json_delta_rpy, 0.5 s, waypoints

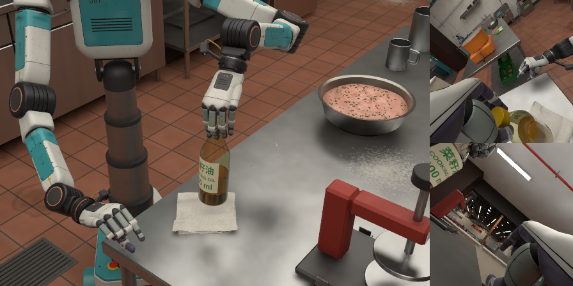R 670 51 54, 58 60 -55, 39 39 84, 27, tips 15 16 122, 15 79 123, 7 37 87, -8 32 78, -18 32 70. L 525 244 247, 0 0 -100, -87 50 0, 22, tips 15 -27 122, 21 -64 123, 4 -63 124, -12 -57 120, -28 -59 108. Camera 1591 122 914, -83 10 -55, 11 99 1

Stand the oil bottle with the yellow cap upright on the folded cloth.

{"right": {"position": {"x": -0.3, "y": 0.1, "z": 0.3}, "thumb": {"thumb_x": 0.1, "thumb_y": 0.0, "thumb_z": 0.0}, "index": {"index_x": 0.1, "index_y": 0.7, "index_z": 0.0}, "middle": {"middle_x": -0.8, "middle_y": -0.4, "middle_z": -0.3}, "ring": {"ring_x": 0.0, "ring_y": 0.1, "ring_z": -0.9}, "little": {"little_x": 0.2, "little_y": 0.2, "little_z": 0.5}}, "left": {"position": {"x": 12.0, "y": -24.4, "z": -30.9}, "rotation": {"roll": 0.0, "pitch": -0.2, "yaw": 0.0}, "grip": 0.07, "thumb": {"thumb_x": 0.9, "thumb_y": -15.5, "thumb_z": -5.2}, "index": {"index_x": -0.6, "index_y": 8.1, "index_z": -1.9}, "middle": {"middle_x": -0.2, "middle_y": 6.5, "middle_z": -1.9}, "ring": {"ring_x": 0.0, "ring_y": -0.8, "ring_z": 0.0}, "little": {"little_x": 0.1, "little_y": -0.4, "little_z": 0.3}}}
